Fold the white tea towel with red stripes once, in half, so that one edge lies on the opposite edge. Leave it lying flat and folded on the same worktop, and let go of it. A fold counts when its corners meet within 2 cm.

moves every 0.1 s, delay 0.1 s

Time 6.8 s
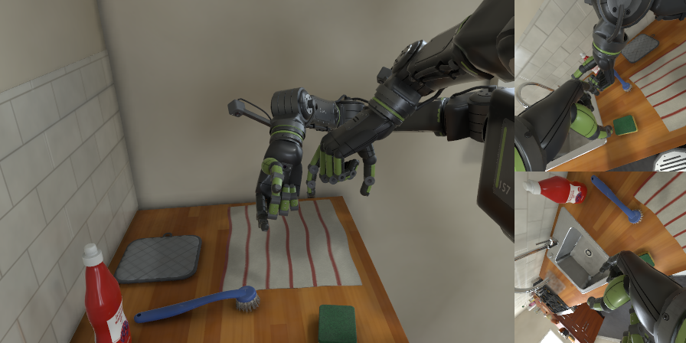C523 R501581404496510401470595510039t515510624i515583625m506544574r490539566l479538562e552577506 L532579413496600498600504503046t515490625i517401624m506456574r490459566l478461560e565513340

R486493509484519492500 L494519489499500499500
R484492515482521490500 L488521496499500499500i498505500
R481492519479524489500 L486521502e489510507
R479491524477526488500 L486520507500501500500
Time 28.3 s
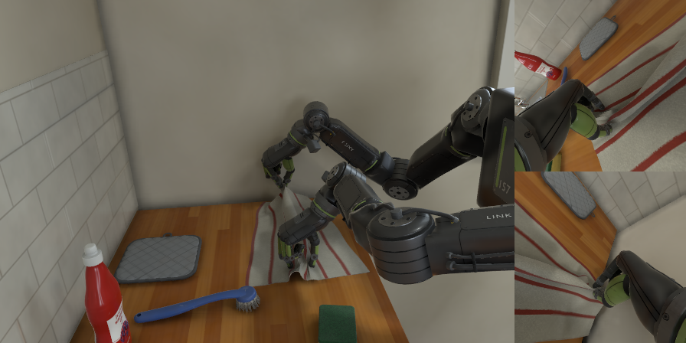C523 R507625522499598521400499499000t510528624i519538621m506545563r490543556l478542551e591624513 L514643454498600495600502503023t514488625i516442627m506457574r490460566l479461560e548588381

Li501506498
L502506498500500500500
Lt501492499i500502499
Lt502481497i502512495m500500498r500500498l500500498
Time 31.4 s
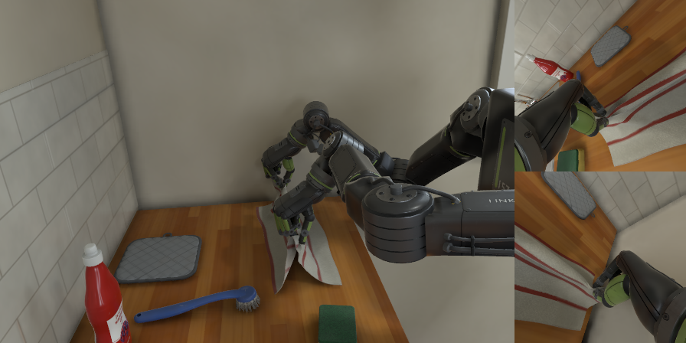C523 R507624522498598521400499498000t511528624i519538621m506545563r490543556l478542551e590624514 L512625451499600495600501505000t513473624i519460621m506455563r490458556l478458551e545576378

R492473501501498505500 L489474501500501505500
R486472501501497506500 L482474501500502505500
R480474501501497506500 L477477502500502506500
R476478501501497506500 L473481501500502506500
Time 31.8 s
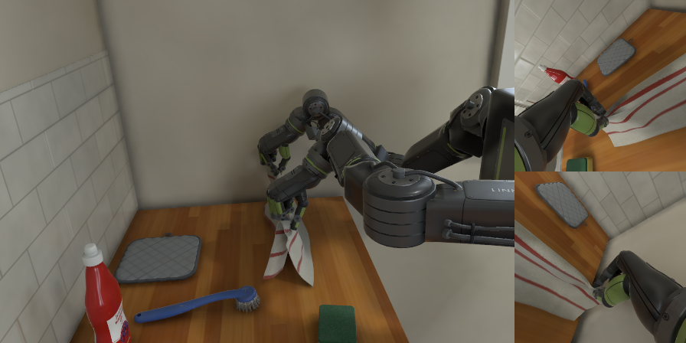C523 R503614523491597521400492495000t511528624i519538621m506545563r490543556l478542551e586620515 L507615452492600494600508503000t513473624i519460621m506455563r490458556l478458551e545570378

R473482501500497507500 L472485501500502506500
R474486500500497507500t505513497i501494497 L473488500501502506500
R477489499501497506500 L476490500501502506500
R483491499501498504500t506516495i502492495 L482493499500502505500
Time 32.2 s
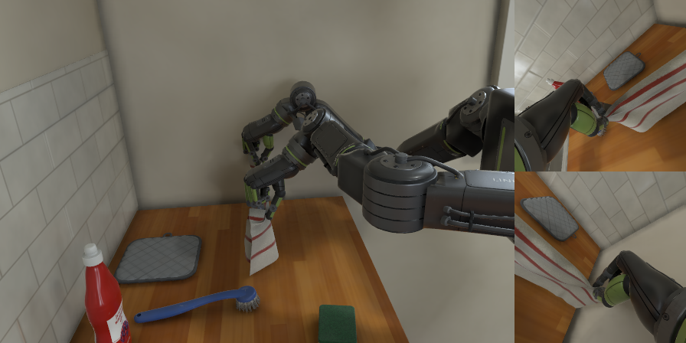C523 R491607524482596521402483491000t511528624i519538621m506545563r490543556l478542551e578615514 L494609453484599495599516500000t513473624i519460621m506455563r490458556l478458551e545566380

R490495499501499503500t506512497i501496498 L490496500500501503500
R503500499501499503500 L503500500500501502500
R516505499500500503500t505511497 L515504499501501503500e498507496
R528509500500500504500 L526509498501501504500e497510492
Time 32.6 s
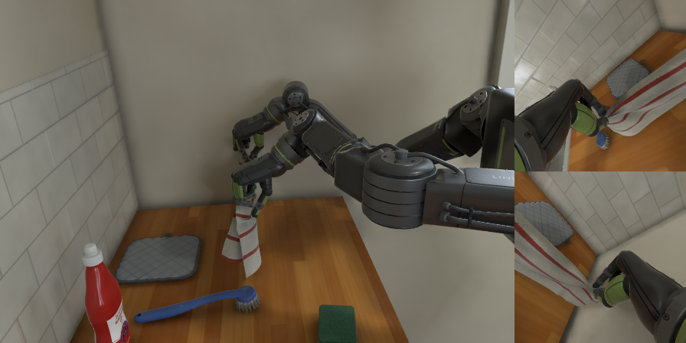C523 R485605524477595522403479489000t511529624i519539621m506545563r490543556l478542551e576614513 L488607454479598495598521498000t513473624i519460621m506455563r490458556l478458551e545565381

R535513499501500505500e518513501 L533513498501502504500e498510494
R537516499501500504500t505513497i501494497e539523499 L535515499500502504500e499510496
R536518499500499505500t506516495i502492495 L534517499500502504500
R535519499501499505500t506519494i502489493 L532518499500502504500
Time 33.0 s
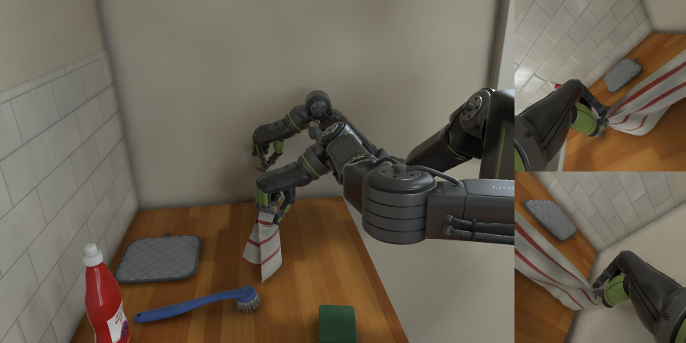C523 R499611524471593522405473488000t511528624i519538621m506545563r490543556l478542551e590624513 L502613454473596496596527496000t513473624i519460621m506455563r490458556l478458551e544570377

R534522498501500504500t507522493i503487492 L532521498500502504500
R532523498501500504500t507524492i504484490 L530520498501502505500e502517502
R531525498500500504500t507527490i504482488 L530523498501502504500e504528503
R529526498500500504500t506524492i503484490 L528524498500501504500e506532504
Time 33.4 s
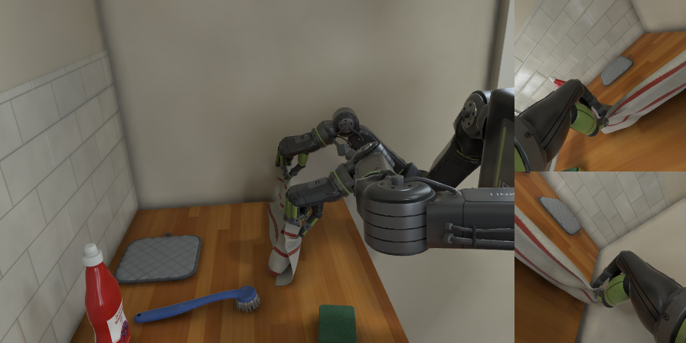C523 R513620524463590523407466487000t511529623i519538621m506545563r490543556l478542551e609634508 L515622454466594498594534493000t513473624i519460621m506455563r490458556l478458551e544575377

R528527498501499504500t506515496i502492496 L527525497500502504500e508534504
R526527498501499504500t506511498i501496498 L525525498500502504500e508527504
R524526498501500504500 L523525497500502504500e506514507
R521522498501500503500t505512497 L520521498500501504500e504503509
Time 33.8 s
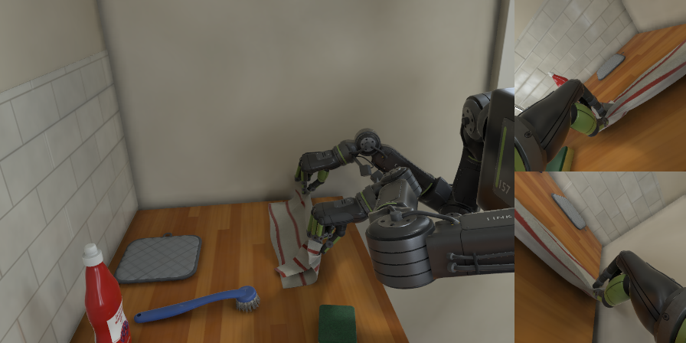C523 R525632523457588523410460485000t511528624i519538621m506545563r490543556l478542551e627639498 L526633453460592499591539491000t512473624i519460621m506455563r490458556l478458551e547588378

R517518498500500503500 L516516498500501503500e503499509
R513511499 L512510499e503499508
R510507499500500501500 L509506499500501501500e502499506
L505502499
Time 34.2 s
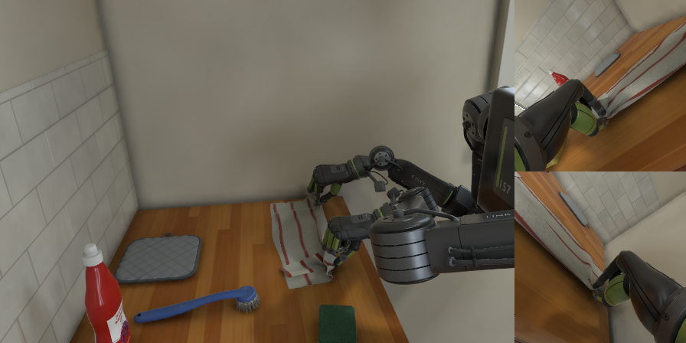C523 R532640523454586523411456485000t511528624i519538620m506545563r490543556l478542551e638640490 L533641453456590500589543489000t512472624i519460622m506455563r490458556l478458551e549589381

R502500499
Rt505514496i501495497
hold
Rt506516495i502492495
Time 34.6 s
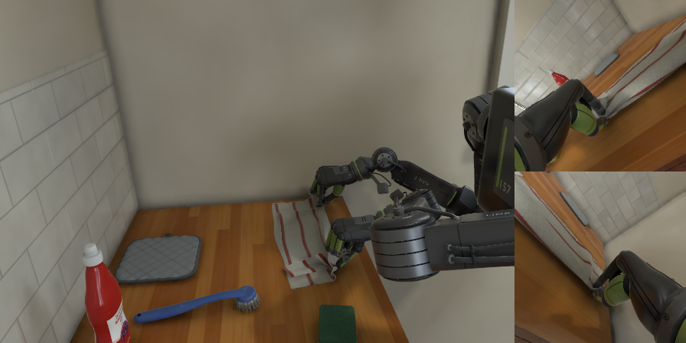C523 R533641523453585523412455485000t511528624i519538621m506545563r490543556l478542551e640640490 L534641453456590500589544489000t511472623i519460622m506455563r490458556l478458551e549589382

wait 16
Lr499499500
Lt506475492i503515491m500501502r500500501l500500501
Lt505485497i500498499m500501505r500500503l501502503
Lt504496501i497483503m500501510r500502508l501502504
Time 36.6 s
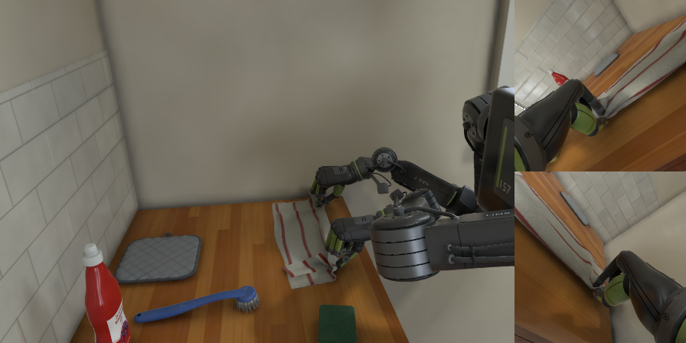C523 R533641523453585523412456485000t511529623i519539621m506545563r490543556l478542551e640640490 L534641453456590500589544489000t511471623i519459622m506456564r490458557l478458552e549589382

Lt504499501i497478504m500501509r500501505l501502507
Lt504502501i497479502m500500506l500501505
Li498490501r500500502
Li500498500l500500502
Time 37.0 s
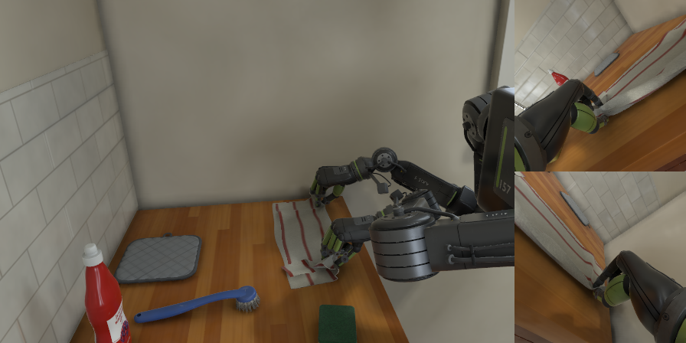C523 R533641523453585523412456485000t511529623i519539621m506545563r490543556l478542551e640640490 L534641453456590500589544489007t515468624i515436625m506456574r490459563l479461558e549589382

Lt500505500i500499500r500500502
L503498499500500499500t500519500i500487500r500500502
L505498499500500498500t501530499i500479500e501504500
L509496499500499495500t501530498i500483500r500501501e502508498
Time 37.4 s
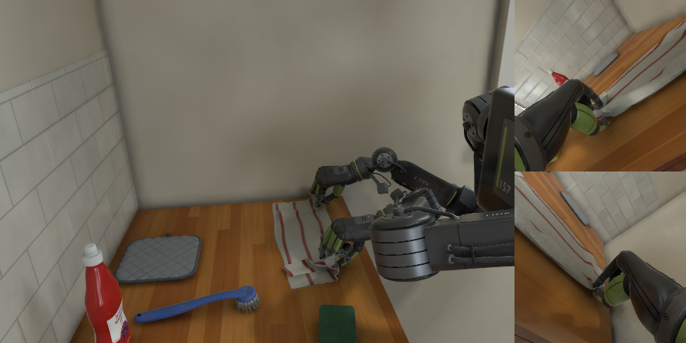C523 R533641523453585523412456485000t511529623i519539621m506545563r490543556l478542551e640640490 L534641453457590500590543489019t515476624i515427626m506456574r490459565l479461560e549589382

L513494499499499493500t501528498e503510499
Rt506515496i502492496 L513489499499499491500t502521498e502506500
Rt505511498i501495498 L510483499499499489500t502510498e499499499
Rt505512497i501494497 L505477499498499488500t499493501e497493498
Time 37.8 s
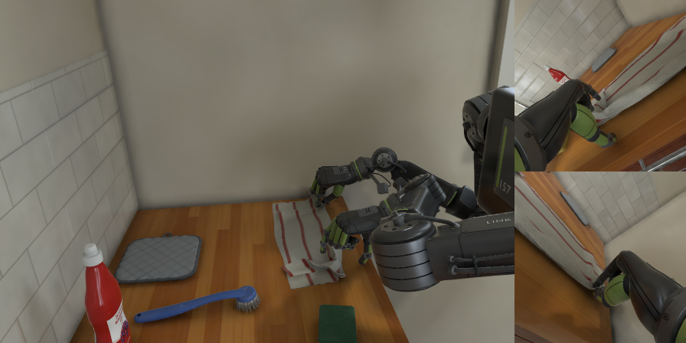C523 R533641523453585523412456485000t511529623i519539621m506545563r490543556l478542551e640640490 L539637453467594499594532490055t517506622i515415625m506456574r490460566l479461560e549592381

Rt505513497i501493497 L498475499498499488500t497487502e495486498
Rt506516495i502491495 L491478500499499488500t498487502e493479497
Rt506517495 L487482500499499489500t499493501e493476497
Rt506520494i502488493 L488486499499499491500e495479498
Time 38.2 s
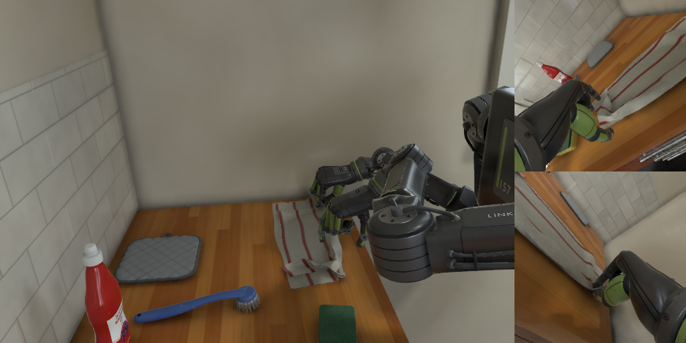C523 R533641523453585523412456485000t510529623i519538621m506545563r490543556l478542551e640640490 L538628453485599497598515491043t515494624i515415625m506456574r490460566l479461560e547586380

Rt507523493i503485491 L490491499499499494500e497486498
Rt507523492i503485490 L494496499e498491498
Rt507524492i503484490
Rt507525491i504484489 L501499499500500500500
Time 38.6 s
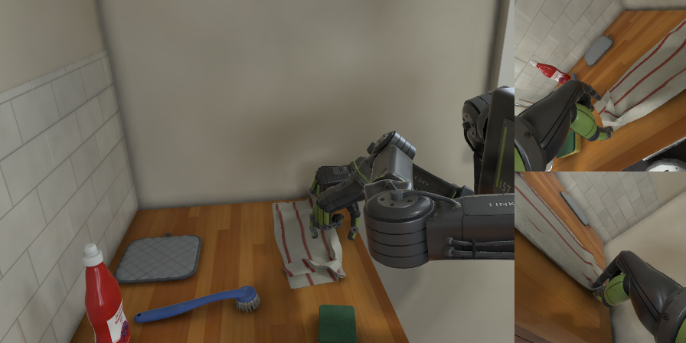C523 R533641523453585523412456485000t510530623i519538621m506545563r490543556l478542551e640640490 L534625453492600495599507491042t515492624i515415625m506456574r490460566l479461560e545579378

Ri504483489
hold
Rt507525491
Rt507526490i504482488
Ri504481488
hold
Rt507521493i503486491
